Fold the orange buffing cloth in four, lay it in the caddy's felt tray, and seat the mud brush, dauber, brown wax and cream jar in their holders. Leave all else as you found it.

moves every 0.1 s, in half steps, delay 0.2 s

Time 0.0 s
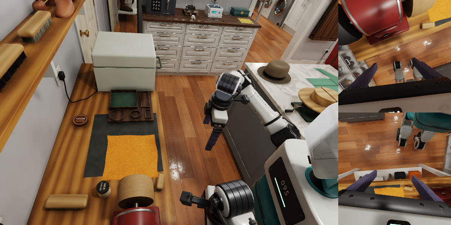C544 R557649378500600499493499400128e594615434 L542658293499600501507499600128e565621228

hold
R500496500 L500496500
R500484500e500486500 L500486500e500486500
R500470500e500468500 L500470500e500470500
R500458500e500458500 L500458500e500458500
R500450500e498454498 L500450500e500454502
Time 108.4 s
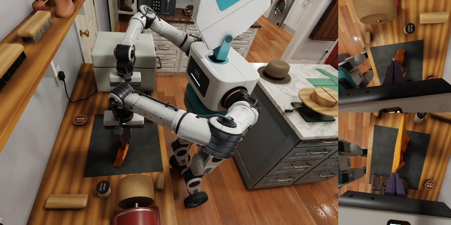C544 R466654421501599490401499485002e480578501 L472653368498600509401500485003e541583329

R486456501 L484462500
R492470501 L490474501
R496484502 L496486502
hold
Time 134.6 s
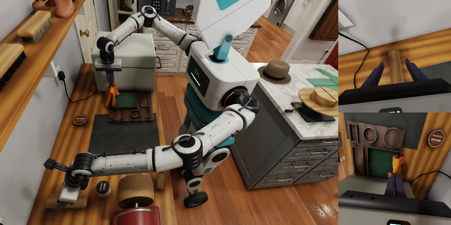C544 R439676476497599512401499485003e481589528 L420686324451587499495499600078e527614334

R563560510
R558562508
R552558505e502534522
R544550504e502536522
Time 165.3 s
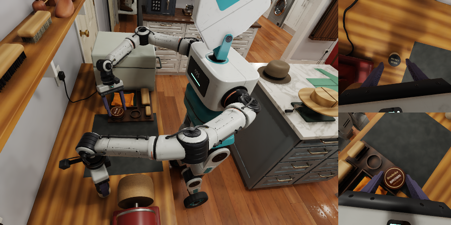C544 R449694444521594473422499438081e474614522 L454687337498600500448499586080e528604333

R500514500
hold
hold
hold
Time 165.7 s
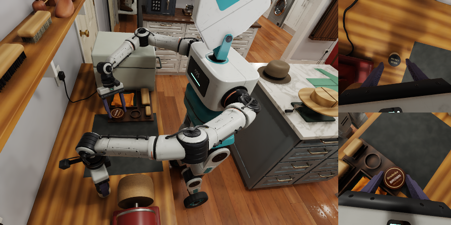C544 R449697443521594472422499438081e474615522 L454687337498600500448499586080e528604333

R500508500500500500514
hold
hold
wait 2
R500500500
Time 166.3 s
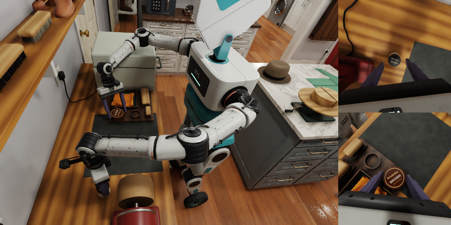C544 R449698443521594473422499438095e474616522 L454687337498600500448499586080e528604333

R500480502 L500512500
R500450502e501470506 L502536500e498506502
R499420506504500502500 L502550500500500500487e492520503
R501400514509500507500 L500544500e494522503
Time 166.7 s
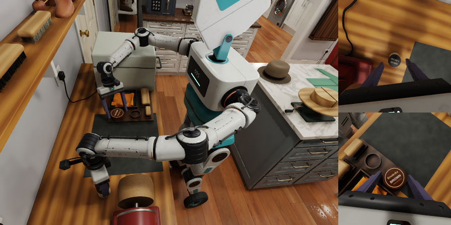C544 R449695444521594472422499438095e474615522 L454689337498600500448499585080e528605333

R502398538515500512500 L498530500500500500460
R501404570517500514500 L498512500
R501418595519500512500
R502428603519500512500
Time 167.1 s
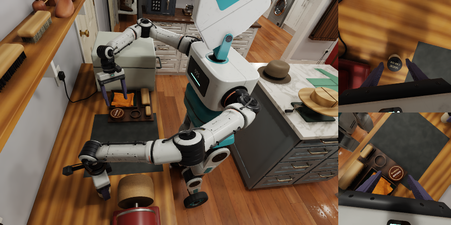C544 R449674450514597480422499438095e476604525 L454697337499600500448500585070e527608334

R502436599519500512500e537466552
R503442589517500512500e536470544
R504450577513498509500 L500486500
R506458565512498505500 L500462500
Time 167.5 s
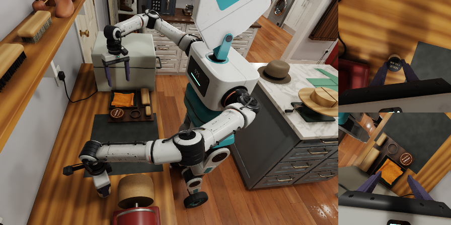C544 R449659471504600492421498438095e484595538 L454697337499600500448499586049e527609334

R505470547508500503500 L498440500
L498428500
R500498504 L498442500
L500474500
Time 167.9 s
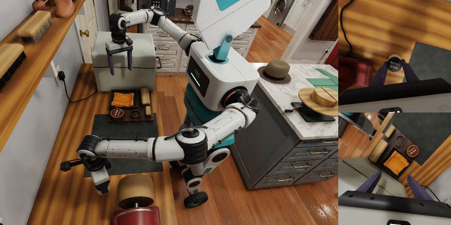C544 R450651483499600499422499438095e490593545 L453688337498600500448500586049e528606333

L500496500
hold
hold
L504482522
L507466547e502470504
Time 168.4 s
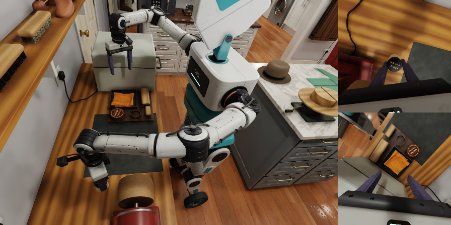C544 R450651483500600499422499438095e490592545 L453682337499600500448500586049e528602333

L512472578500498500500e501466508
L516490602500496500500e495474514
L519500614500496500500e490480519
L522500619e485482525
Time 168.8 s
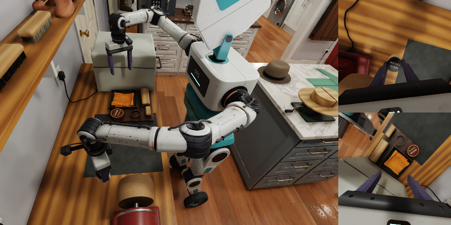C544 R450651483500600499422499438095e490592545 L455678347498600500447499585049e529598334

L522500625502496498500e479486534
L520498627502494500500e474486542
L518496624e471486549
L520496623500496500500e470488555
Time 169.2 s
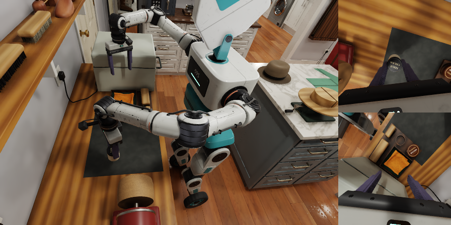C544 R450650483500600499422499438095e490592545 L460678376499600499444500583049e524593342

L524496625502494498500e470490563
L526498627e471490567
L524498625500496500500e472492576
L522500621500496500500e476496578
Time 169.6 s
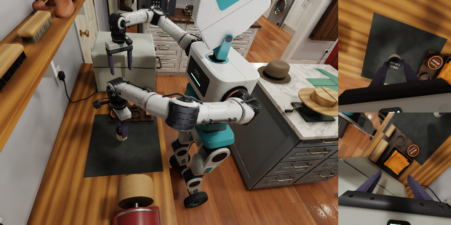C544 R450651483500600499422499438095e490592545 L463678400499600499442500581049e519591352

L520500619502496500500e480500578
L519498612502496502500
L518500600
L516506586502498500500
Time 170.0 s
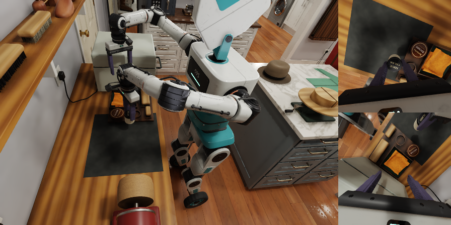C544 R450651483500600499422499438095e490592545 L468678427499600499439500579049e513590369

L512516563
L508526545500498500500
L504530524
L499528508e499508510
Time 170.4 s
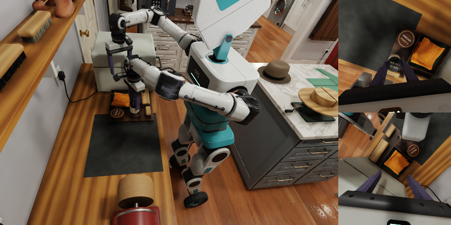C544 R450651483500600499422499438095e490592545 L472679446499600499438500578049e511592384

L498522500
L498514500
hold
hold
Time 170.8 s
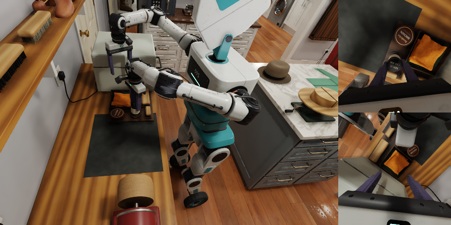C544 R450651483500600499422499438095e490592545 L472685449499600499437500578049e510595387

hold
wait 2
L502508500
L502518500
L502522500
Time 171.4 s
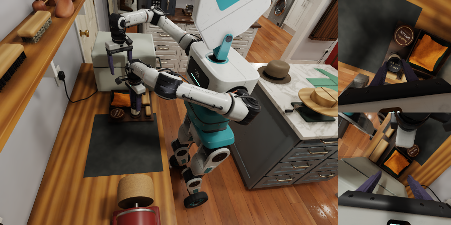C544 R450651483500600499422499438095e490592545 L472686449499600499437500578049e510596388

L500522500
L500524500
L500522500
L500512500
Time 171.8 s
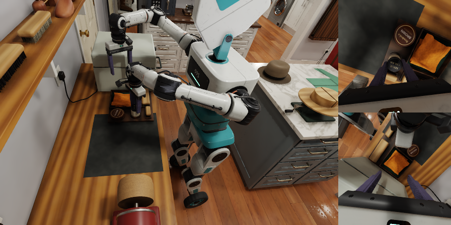C544 R450651483500600499422499438095e490592545 L472691449499600499437500578049e509599388

hold
hold
L500504500500500500518
hold
hold
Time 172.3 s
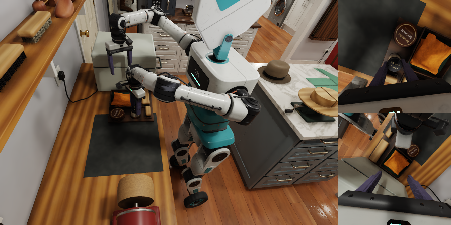C544 R450651483500600499422499438095e490592545 L472693449499600499437500578049e509600388

hold
L500494500
L500470500
L502442498500500500506
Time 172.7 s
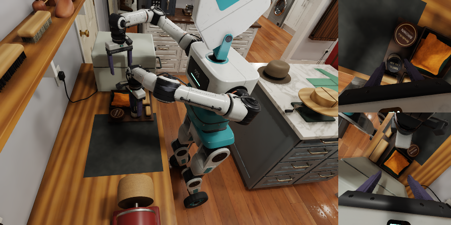C544 R450651483500600499422499438095e490592545 L472693449499600499437500578067e509600388

L517422490e512448477
L534414479500500500507e520432464
L559428468
L579450458500500498506
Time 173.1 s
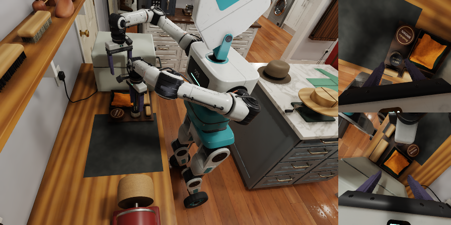C544 R450651483500600499422499438095e490592545 L476678447498600499437499578080e512589383

L579468456
L568478459500500498504
L558484466
L547490472
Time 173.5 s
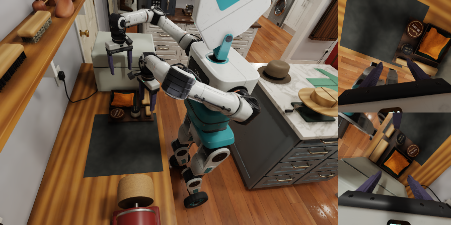C544 R450651483500600499422499438095e490592545 L492669438498600500438499578090e518579370

L526494484e511486487
hold
hold
L500502500
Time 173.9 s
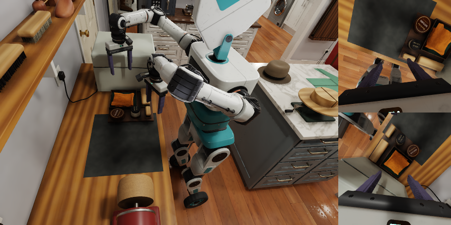C544 R450651483500600499422499438095e490592545 L498668434498600500438499578090e520576365

R500500500
hold
hold
hold
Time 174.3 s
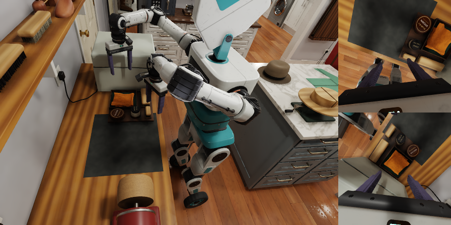C544 R450651483500600499422499438095e490592545 L498668434499600500437499578090e520576365

hold
hold
hold
hold
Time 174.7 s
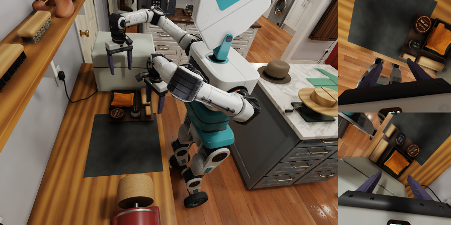C544 R450651483500600499422499438095e490592545 L498668434499600500437499578090e520576365

done
